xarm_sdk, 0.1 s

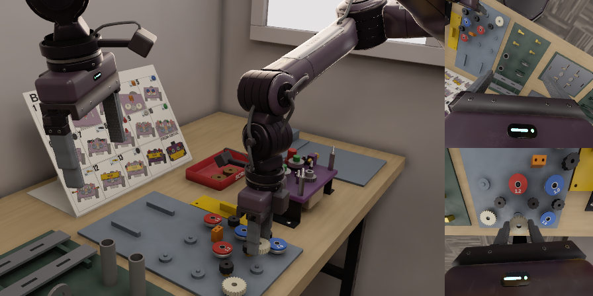R 422 13 63, 1 0 -100, 9 -100 0, 39. L 524 287 304, -4 -14 -99, -36 92 -12, 110. Base. Camera 85 652 541, 51 -77 -38, -82 -57 3
right.set_servo_cartesian([422.1, 12.7, 63.3, 179.9, -0.3, 5.2])
right.set_gripper_position(300)
left.set_servo_cartesian([523.6, 287.2, 303.5, -173.3, -5.0, -159.2])
left.set_gripper_position(850)
base.move(0.0, 0.0, 0.0)

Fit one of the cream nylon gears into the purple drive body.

right.set_servo_cartesian([426.2, -10.8, 112.6, 179.9, -0.2, 7.7])
right.set_gripper_position(254)
left.set_servo_cartesian([523.3, 287.0, 303.7, -173.4, -5.0, -159.2])
base.move(0.0, 0.1, 0.0)
